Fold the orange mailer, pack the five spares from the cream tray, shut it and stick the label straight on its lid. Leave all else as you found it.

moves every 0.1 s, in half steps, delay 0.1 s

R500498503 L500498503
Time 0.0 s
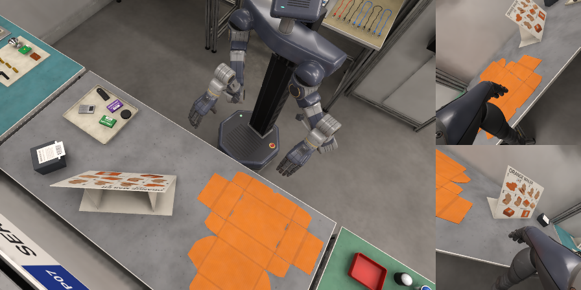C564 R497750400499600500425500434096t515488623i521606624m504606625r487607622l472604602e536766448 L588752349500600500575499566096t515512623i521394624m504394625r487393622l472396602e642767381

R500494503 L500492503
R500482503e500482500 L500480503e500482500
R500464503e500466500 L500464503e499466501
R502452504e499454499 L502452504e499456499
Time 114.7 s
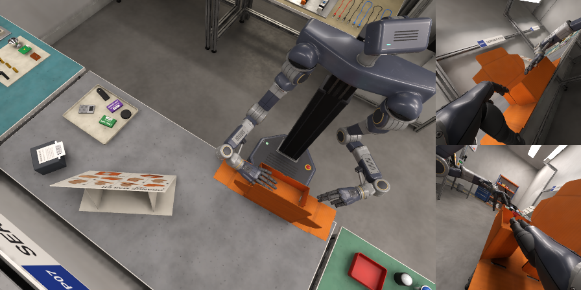C564 R564796343546587484569454445029t551605574i526644596m504654602r483645597l460624581e563773424 L638785317435574485573567516096t515512623i523395625m506394625r490460566l479461560e682779398

Rl500499502
Rl500499502
Rl500499502
Rl500499502
Rl500499502
hold
Rl500499502
Rt500499501
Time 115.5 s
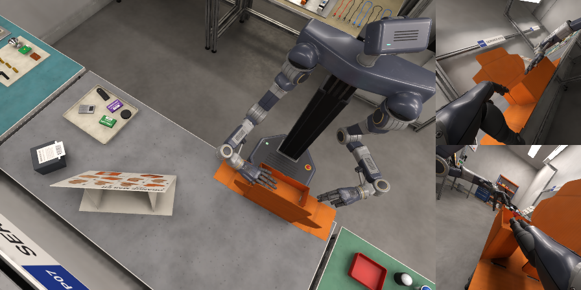C564 R564796343546588484570454445029t551605574i526644596m504654602r483645597l460623585e563773424 L638785317435574485573567516096t515512623i523395625m506394625r490460566l479461560e682779398

hold
Rl499499501
Rt500499501l499500500
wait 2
Rl500499501
Rt503499502
Rt502499502
Rt500500501l500501499
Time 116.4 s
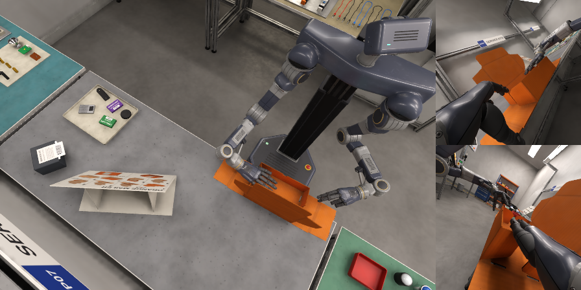C564 R564796343545588484570454445029t552605574i526644596m504654602r483645597l460622586e563773424 L638785317435574485573567516096t515512623i523395625m506394625r490460566l479461560e682779398

Rt498500501
hold
Rl500501499
hold
hold
Rl501499501
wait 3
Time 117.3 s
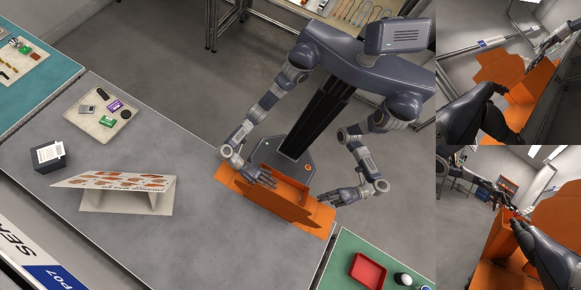C564 R564796343546587484570454445028t551606574i526644596m504654602r483645597l461623585e563773424 L638785317435574485573567516096t515512623i523395625m506394625r490460566l479461560e682779398

Rl500499500
hold
Rt499499502l499499500
Rl499498501
Rt501498502l499499501
Rt501498502
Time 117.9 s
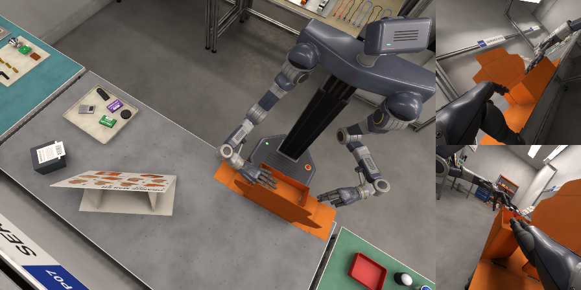C564 R564796343546587484569454445028t551605574i526644596m504654602r483645597l460621586e563773424 L638785317435574485573567516096t515512623i523395625m506394625r490460566l479461560e682779398

hold
Rt500499502
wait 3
Rt500499501l500501500
hold
Rl501500501
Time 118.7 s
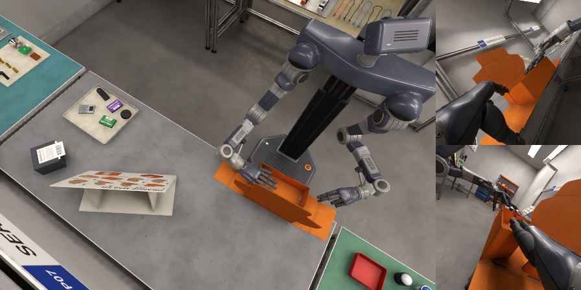C564 R564796343546588484570454445029t550605574i526644596m504654602r483645597l460623585e563773424 L638785317435574485573567516096t515512623i523395625m506394625r490460566l479461560e682779398

Rt500500501l500501500
Rt501500501
Rt500500501
Rt500499501
Rl500499501
Rt499499501
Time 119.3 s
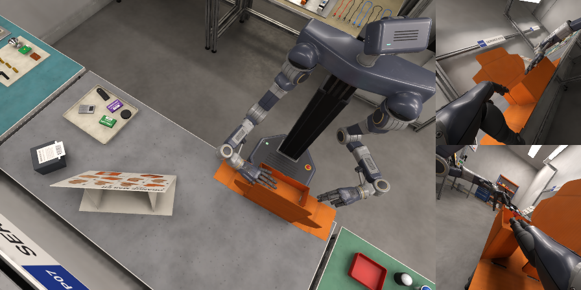C564 R564796343546588484570454445028t551605574i526644596m504654602r483645597l460623585e563773424 L638785317435574485573567516096t515512623i523395625m506394625r490460566l479461560e682779398

Rt498500501
Rl500501499
hold
Rl500501498
hold
Rt499499502
Rl500499501
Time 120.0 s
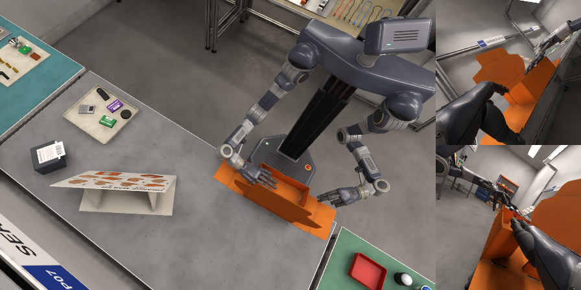C564 R564796343546588484570454445028t549606573i526644596m504654602r483645597l460624583e563773424 L638785317435574485573567516096t515512623i523395625m506394625r490460566l479461560e682779398

Rl500499501
hold
Rl500499501
Rl499500500
hold
Rl499500500
Rl500499502
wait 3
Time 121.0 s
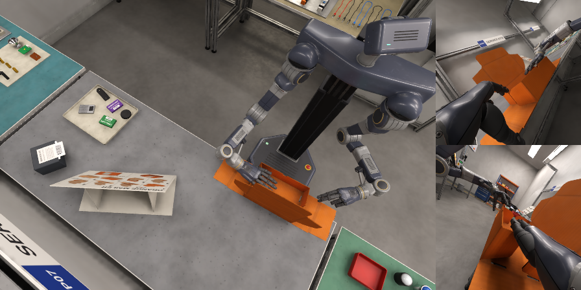C564 R564796343546588484570454445028t549606574i526644596m504654602r483645597l460623586e563773424 L638785317435574485573567516096t515512623i523395625m506394625r490460566l479461560e682779398

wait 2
Rl500500499
Rt500499502
hold
Rl501500500
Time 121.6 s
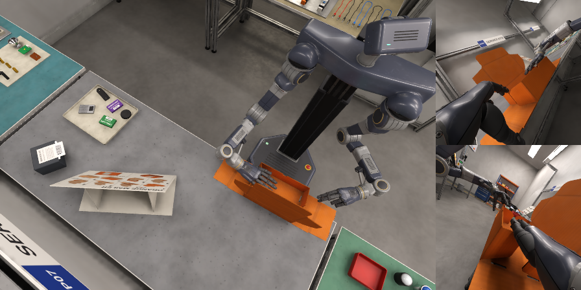C564 R564796343546587484569454445028t549606574i526644596m504654602r483645597l460622585e563773424 L638785317435574485573567516096t515512623i523395625m506394625r490460566l479461560e682779398

Rl500501500
Rl500501500
Rl500500501
Rl500498502
Rl500497503
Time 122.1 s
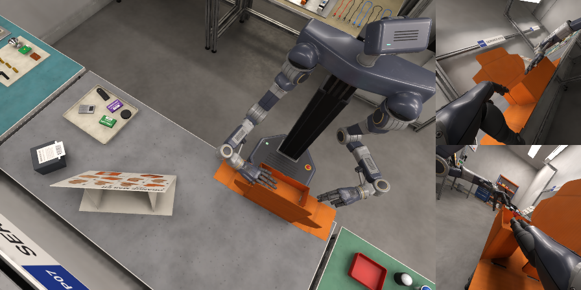C564 R564796343546588484570454445028t549606574i526644596m504654602r483645597l460622586e563773424 L638785317435574485573567516096t515512623i523395625m506394625r490460566l479461560e682779398

Rl500498502
Rl500500499
Rl500502498
Rt499500501l500502497
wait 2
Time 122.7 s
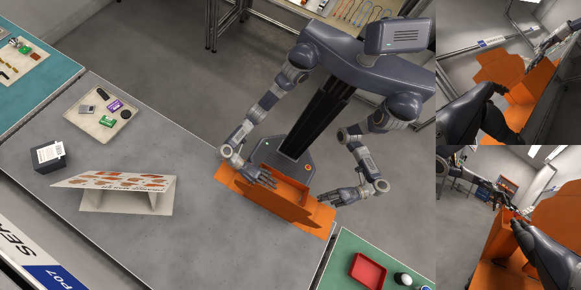C564 R564796343546587484570454445028t549606574i526644596m504654602r483645597l460623585e563773424 L638785317435574485573567516096t515512623i523395625m506394625r490460566l479461560e682779398

Rl499500500
Rt499499502l499501499
hold
Rt500499502l500500501
hold
Rl500498502
Rl500499500
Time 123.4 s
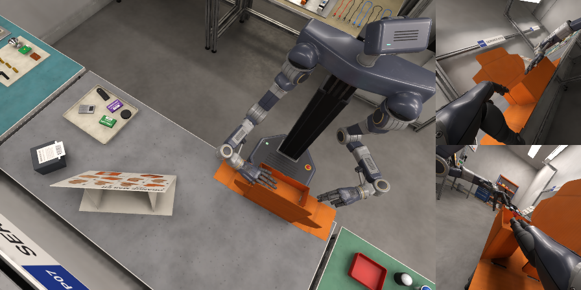C564 R564796343546587484570454445028t550606574i526644596m504654602r483645597l460624584e563773424 L638785317435574485573567516096t515512623i523395625m506394625r490460566l479461560e682779398

Rt500499502l500499500
hold
Rt501498502l500499502
Rt501498502
hold
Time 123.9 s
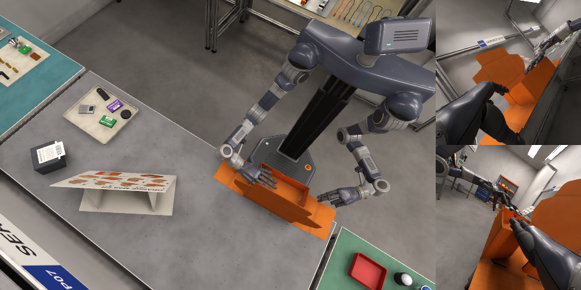C564 R564796343546587484569453445029t551605574i526644596m504654602r483645597l460623585e563773424 L638785317435574485573567516096t515512623i523395625m506394625r490460566l479461560e682779398

hold
Rt501499501l500500499
Rt500499501
Rt500500501l500501499
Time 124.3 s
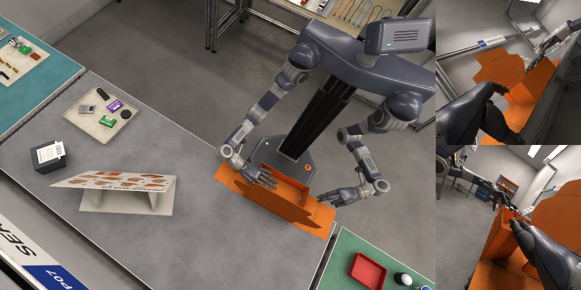C564 R564796343546588484570454445029t551605574i526644596m504654602r483645597l460622586e563773424 L638785316435574485572567516096t515512623i523395625m506394625r490460566l479461560e682779398

Rt500500501l500500501
hold
Rl500500501
Rt499499501
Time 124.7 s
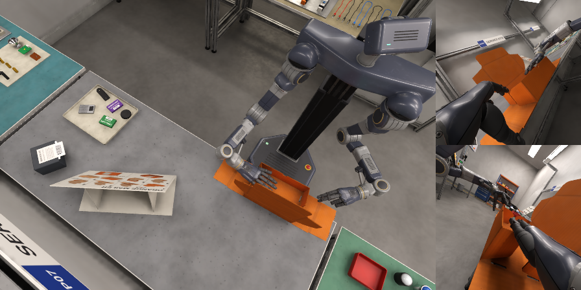C564 R564796343546588484570454445028t552605574i526644596m504654602r483645597l460623586e563773424 L638785317435574485573567516096t515512623i523395625m506394625r490460566l479461560e682779398

Rt500499501l500500499
Rt500499501l501497503
Rt501499502l500501498
Rt500499502
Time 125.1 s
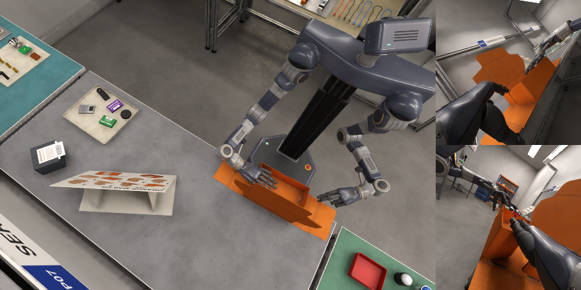C564 R564796343545588484570454445028t551605574i526644596m504654602r483645597l461620589e563773424 L638785317435574485572567516096t515512623i523395625m506394625r490460566l479461560e682779398

Rl499504494
Rt498499501l499503495
Rt500499502l499503495
Rl499502495 Lt500498501i500501500m500501500
Rt501499502l499502495 Lt500485502i500510501m500509500
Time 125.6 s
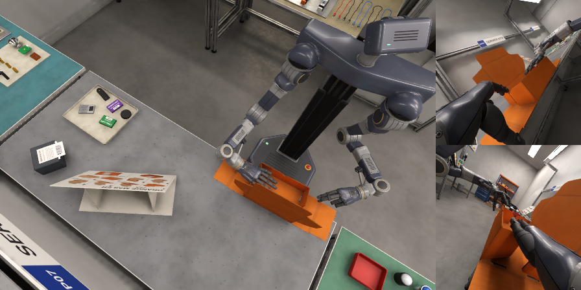C564 R564796343545588484570454445028t551605574i526644596m504654602r483645597l460623586e563773424 L638785317435574485572567516096t515512623i523396625m506394625r490460566l479461560e682779398

Rl500499499 Lt500483501i501512500m500512500
Rl499500497 Lm500512500
Rt499499501l499501498 Lt500491499i500508499m500512500
Rl499501498 Lt500493500i500510500m500512500
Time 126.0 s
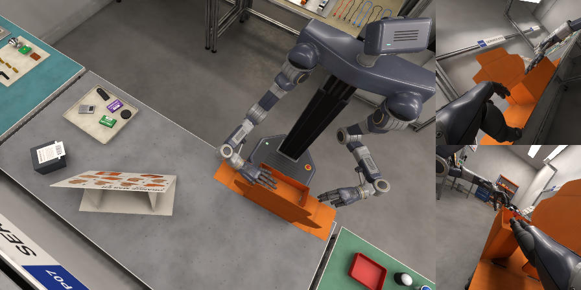C564 R564796343546587484569454445028t551605574i526644596m504654602r483645597l460622583e563773424 L638785317435574485573567516073t515495624i524408625m506406625r490460566l479461560e682779398

Rt500499501 Lt500494500i500506500m500506500
Li500506500m500505500
Rt501499502l500500501 Lt500495500i500502500m500501500
Lt501486499i499506500m500507499r500499498l500500498
Rl501500502 Lt500496500i500503500m500503500r500499500l500500499
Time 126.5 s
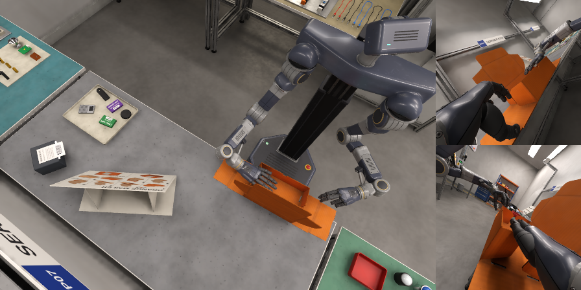C564 R564796343546588484570454445028t550605574i526644596m504654602r483645597l459624582e563773424 L638785317435574485573567516055t515487624i524418625m506416625r490460566l479461560e682779398

L499514501t500503500i500499500m500501500l500500501
Rl501499502 L499538501500498500500i500498500r500500501l500500501
L497554503i500498500
Rl500499502 L497558506500498500500
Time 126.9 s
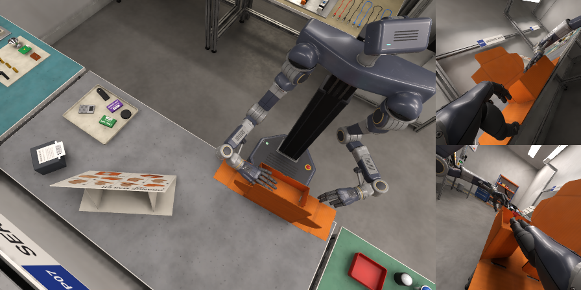C564 R564796343546588484570454445028t551605574i526644596m504654602r483645597l460624584e563773424 L638791317435574485572567517053t515487624i523418625m506419625r490460566l479461560e682778400

Rl500499502 L482542502
Rl500499502 L459522494
Rt500499501 L447500489
L450484486
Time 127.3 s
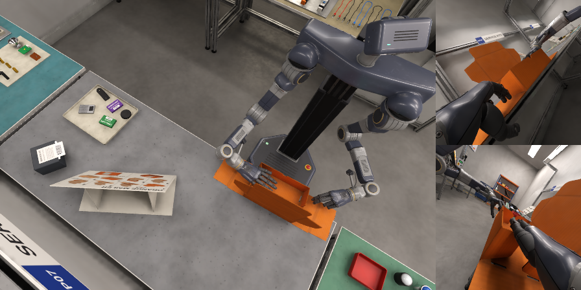C564 R564796343546588484570454445028t551605574i526644596m504654602r483645597l461623585e563773424 L633798317435574485572567517054t515488624i523418625m506418625r490460566l479461559e683778401

L468474487
L491466492
Rl499500500 L500460497
L500456500
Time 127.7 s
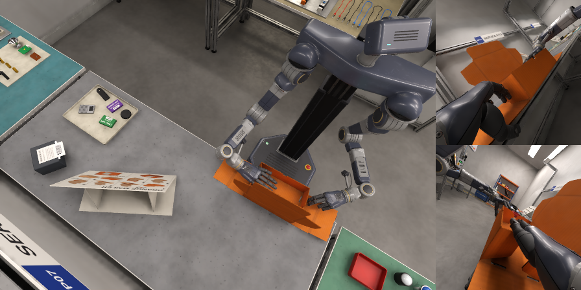C564 R564796343546587484569454445029t551605574i526644596m504654602r483645597l461622586e563773424 L626792314435574484572567517056t516490624i523418625m506418625r490460566l479461559e684779398

Rt500499502 L500454500499502499500
L497456500500506497500t499498501
Rt499499503l500501499 L504452496503516491500t499497501
Rt499499503 L518442487502528486500
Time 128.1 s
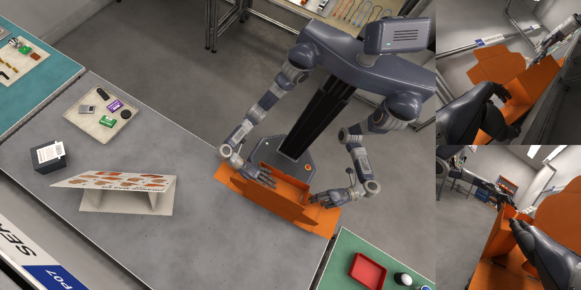C564 R564795344546587484569453445029t554605573i526644596m504654602r483645597l460623586e563773424 L626784315435575485573566515057t516490624i523418625m506418625r490460566l479461559e684779396

Rl500501499 L522430485501538482500t498495500
Rt497499503 L515422490501544479500
Rt496499503 L486430509501538476500
Rt498499502l500499501 L447444533499528475500t501500499
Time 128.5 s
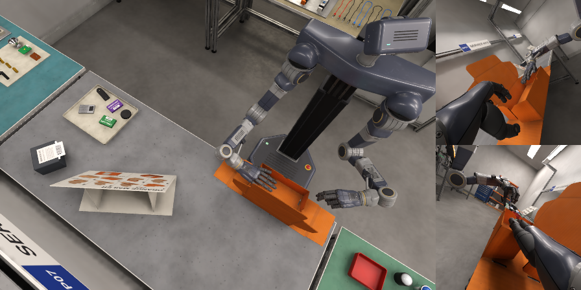C564 R564796343546587484569453445029t552605574i526644596m504654602r483645597l460624584e563773423 L630767313445584503583555492054t514487625i523418625m506418625r490460566l479461559e679780367

Rl500499500 L420462551498520476500t501502500e488490454
Rt500499502l501499500 L410478556496518480500t501502500
Rt501499501 L455482521498512496500
Rt501500501l501499501 L531478466503502514500
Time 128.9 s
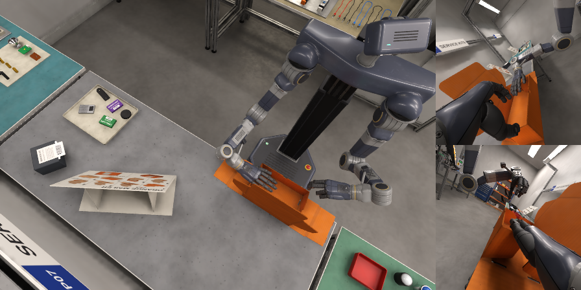C564 R564796343546588484569454445029t550605575i526644596m504654602r483645597l460623585e563773424 L614760324461591509589540478055t515488625i523418625m506418625r490460566l479461559e676778358

Rl500500499 L584488433505494521500
Rl499501499 L598504430505492518500e526496483
Rt499499501l499501499 L595522430503494514500e543494483
Rt499499502l499502499 L588536429502496510500e557490480
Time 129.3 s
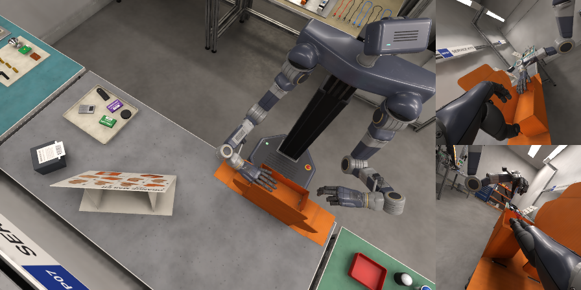C564 R564796343546588484569454445028t552605574i526644596m504654602r483645597l460623584e563773424 L631759310449585510583552483055t515488625i523418625m506418625r490460566l479461559e682777354

Rt500498502l499500500 L584542428502496507500e566486476
Rl500499502 L581544428500494506500e568482473
Rl500498503 L560532447500496503500e553484481
Rt500499502l501498503 L528514479
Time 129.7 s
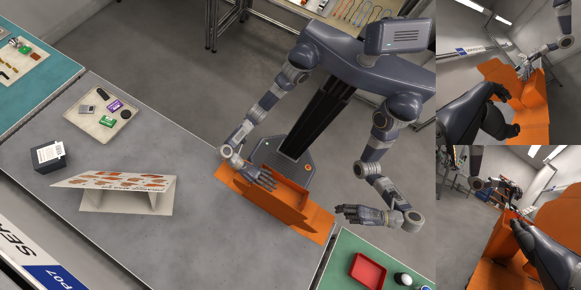C564 R564796343546588484569454445029t550605574i526644596m504654602r483645597l460624584e563773424 L649768294443582510581558486055t515488625i523418625m506418625r490460566l479461559e695773349

hold
Rl501497503
L496498502
Rt500499501l500499501
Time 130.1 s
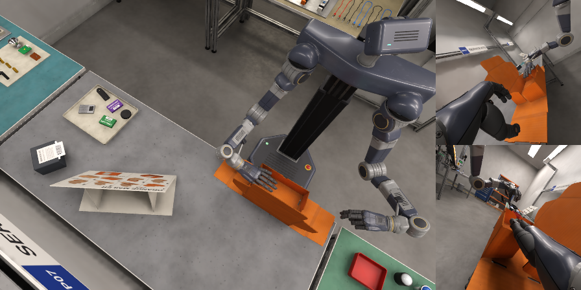C564 R564796343546588484570454445028t550605574i526644596m504654602r483645597l461621588e563773424 L650769293443582510581557486055t515488625i523418625m506418625r490460566l479461559e696773349

Rl499501499
Rl499501498
L496500502
Rl500501498
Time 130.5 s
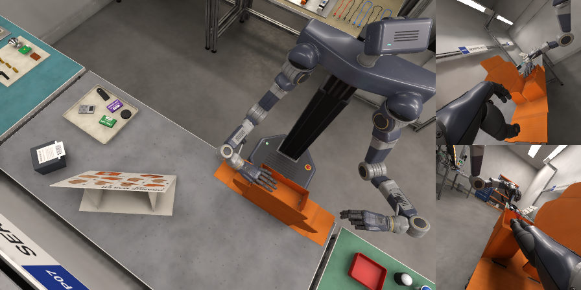C564 R564796343546588484570454445028t549605574i526644596m504654602r483645597l460621587e563773424 L650769293443582509581557486055t515488625i523418625m506418625r490460566l479461559e696773349

Rt502499501l500502498
Rt501499501
Rt502499501 L496502507497496503500
Rt501499502 L484516529492484512500
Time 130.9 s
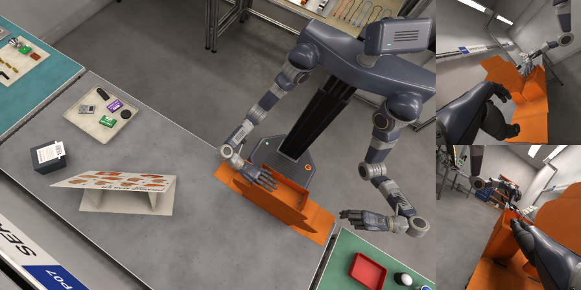C564 R564796343546588484570454445028t550605574i526644596m504654602r483645597l460623584e563773424 L650769293443581508580558486055t515488625i523418625m506418625r490460566l479461559e695773350

L474530552487472520500
L468536561482468525500
L467536562482468525500
L467536559484468523500
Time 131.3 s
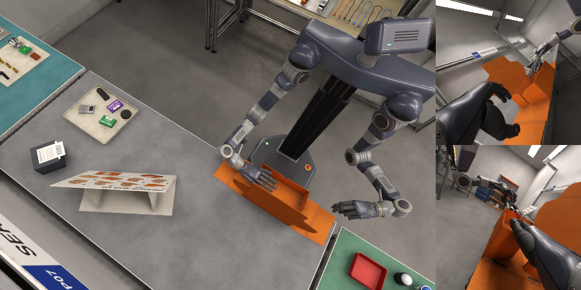C564 R564796343546588484569454445028t551606574i526644596m504654602r483645597l460623584e563773424 L643776304430570485571570496055t515488625i523418625m506418625r490460566l479461559e684781378

L468538555484470523500
L471550549486476517500
Rl500499501 L475562539491484513500
L481572526496492507500
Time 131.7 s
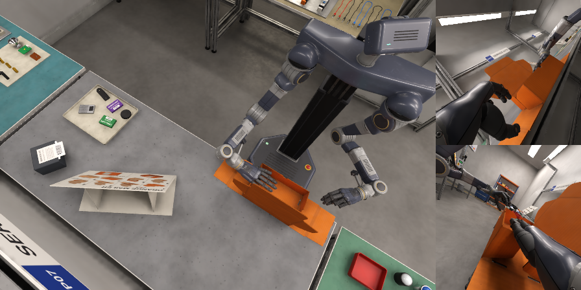C564 R564796343546588484569454445028t550606574i526644596m504654602r483645597l460623585e563773424 L637786314426557464561579501055t515488625i523418625m506418625r490460566l479461559e673777401

L482574516
L469552504
L450526495
L439508489
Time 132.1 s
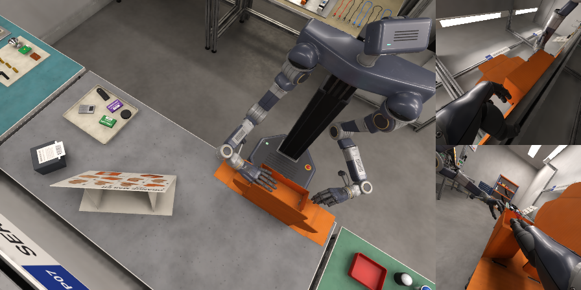C564 R564796343546588484570454445028t550606574i526644596m504654602r483645597l460622585e563773424 L629798315426556464560580502055t515488625i523418625m506418625r490460566l479461559e673777404

Rl499500501 L439496489
L462482494
L483472501e493498504
Rl500498502 L492468503i502494501
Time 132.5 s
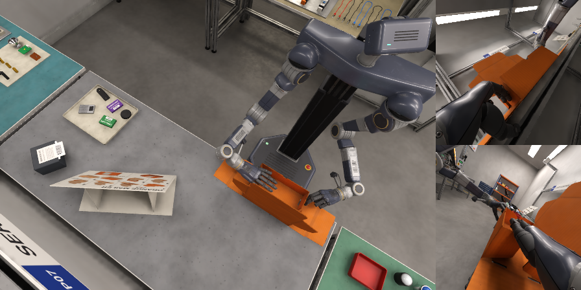C564 R564796343546588484570454445028t551605574i526644596m504654602r483645597l460623586e563773424 L621795313426557463560580502052t515488625i522424625m506418625r490460566l479461559e674777404

Rl501497503 L493468504i502492501
L493468504i502491501
Rl500501499 L496470504i502489500
L496482504i502489500
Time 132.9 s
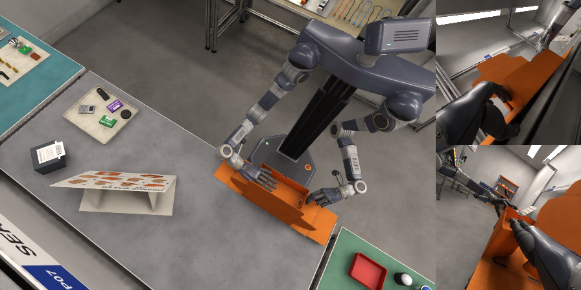C564 R564795343546587484569453445029t553605574i526644596m504654602r483645597l460620588e563773424 L621788314426557463560580502053t515488625i523423625m506418625r490460566l479461559e673777405

Rl500502498 Li503489500
Li503489500
Rl500500499 Li503488500
hold
R506512503507500498500l500501498 Li503488500
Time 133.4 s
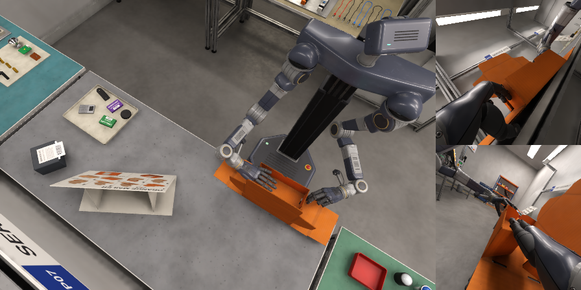C564 R564795343546587484569453445029t553605574i526644596m504654602r483645597l460622586e563773424 L621788314426557463560580502054t515488625i524421625m506418625r490460566l479461559e673776405

R507504504511500494500 Li503488500
R506500505511500494500t498499502l500500499 L493502504i502489500
R503496506511500494500 L495506506
R504496504 L497508503t500497500i499498500m500501500
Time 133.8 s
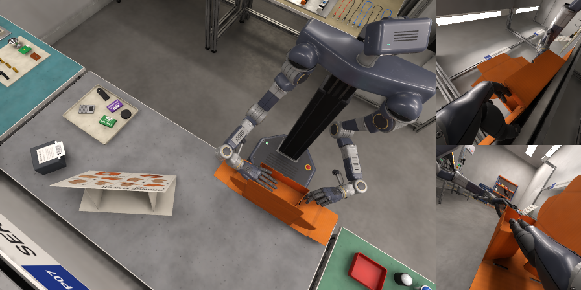C564 R565794344549587489568455442030t551604576i526644596m504654602r483645597l460622584e563773423 L620789314426557464560580502061t515489625i526409625m506418625r490460566l479461559e673776405

L500506503t501487499i498509500m500506499r500500498l500500499
Rt501500500l500501500 L501504501t501475496i498516500m500511498r500500497l501500497
Lt502470493i498519499m500514497
Rt501501499l500500501 Lt501485497i499509500m500506499r500500497l501499497
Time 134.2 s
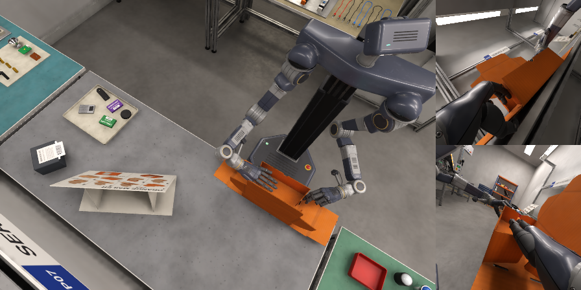C564 R565794344550586490567455442030t552604576i526644596m504654602r483645597l460623584e563773423 L620790314426557464560580502028t516469622i523423625m506429623r490460564l479461557e673776405

Rl500500501 Lt500493499i500508499m500507500r500500497l501500497
R501502501501500499500t499501498 Lt499503502i500503500m500503501l500500498
Rt498501499 Lt499505502i500502500r500500497l500500498
Rt498501499l500499501 L503498503m500501501l500499498
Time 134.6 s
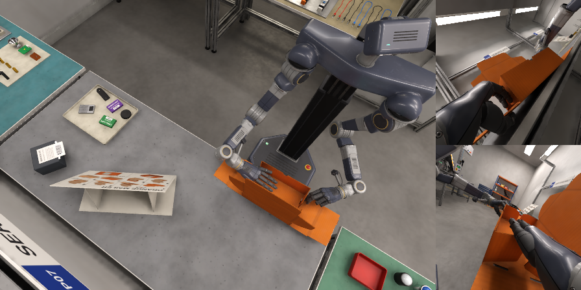C564 R565794344550586490567454442029t551605574i526644596m504654602r483645597l460624585e563773423 L620790314426557464560580502020t516466622i523430625m506434624r490460561l479461554e673776405

R503502503t500500499l500498502 Lt500503501r500499498
Lt500502501l500499500
Rl499501499 Lr499499501l500500501
Rt501500501 Li501499500r499500502l500500502
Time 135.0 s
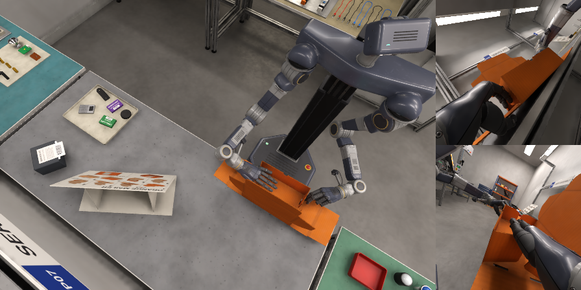C564 R565794344550586490567454442029t551605573i526644596m504654602r483645597l460622586e563773423 L620790314426557464560580502024t516471624i523430625m506435624r490459559l479460553e673776405

Rt502499501 Lt500501500r500500503l500501503
Rt501499501 Lr500500503
Rt499500500l500500499 Lm500499500l500501502
Rt499500500 Lm500499501r500500502
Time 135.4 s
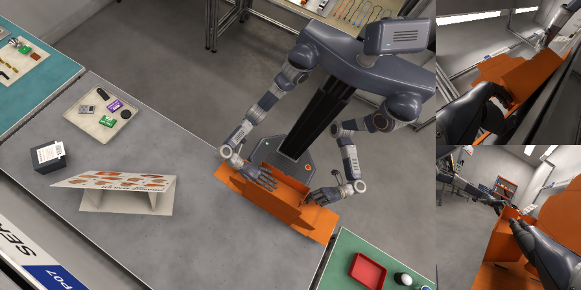C564 R565794344550586490567454442029t552604574i526644596m504654602r483645597l459623585e563773423 L620790314426557464560580502026t516472624i524429625m506435624r490459562l478461556e673776405

Rt500500501l501500500 Ll501500501
Rl501501498 Lt499500500l501500501
Lr500500501
R501504501t498500500 Ll500500501
R501508501500500500500t497501499l499502497
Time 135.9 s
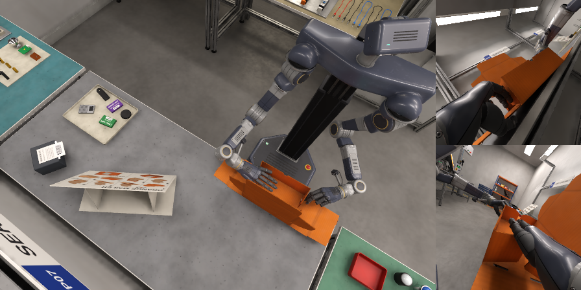C564 R565794344550586490567454442029t553604575i526644596m504654602r483645597l461622587e563773423 L620790314426557464560580502027t515473624i524429625m506434625r490459564l479461558e673776405

R501512501499500501500l499502496
R501514499497500503500t498501499l499502495
R501518499497500503500t499501500l499503494
R501520501499500501500l499503494
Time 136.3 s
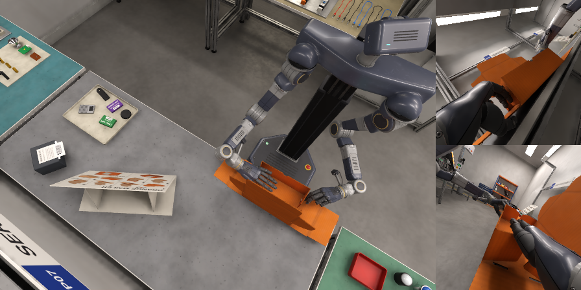C564 R564795344547587487568454443028t549606573i526644596m504654602r483645597l461622586e563773423 L620790314426557464560580502027t515473624i524429625m506434625r490459564l479461558e673776405

R503520503l499504493
Rl498504492
R504518504503500497500t503498501l498503493
Rl499503493
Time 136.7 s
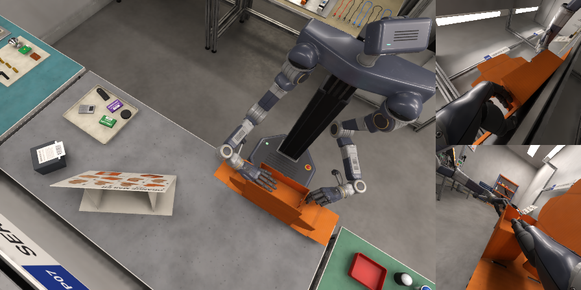C564 R564795343546588485569454444027t548607573i526644596m504654602r483645597l460625582e563773423 L620790314426557464560580502027t515473624i524429625m506434625r490459564l479461558e673776405

Rt504498501l499503493
Rl499503493 L514498491t500502501i500498501m500498500r500500501
Rl499503493 L536496473500502500500t500509501i500493501m500491501l500500501
Rl499502493 L552492461t500515500i500489500m500484500r500501501
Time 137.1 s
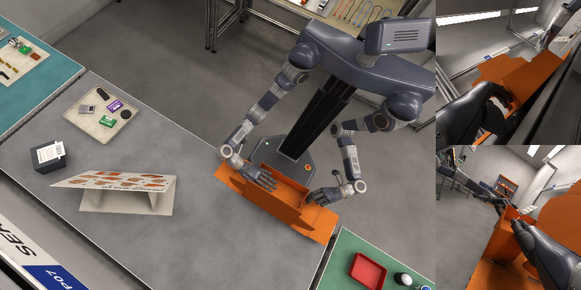C564 R564795343546588485569454444028t549606574i526644596m504654602r483645597l459628579e563773423 L622789313426557464560580502030t515475624i524428625m506433625r490459565l479461558e674777402

Rt503498502 L562486457t499515500i500489500m500485500r500501501
Rl500501495 L563482455501502499500t499512499
Rl501498501 L559478457501502496500t499507500i500497500
Rl501498504 L540464469505508491500t500504500
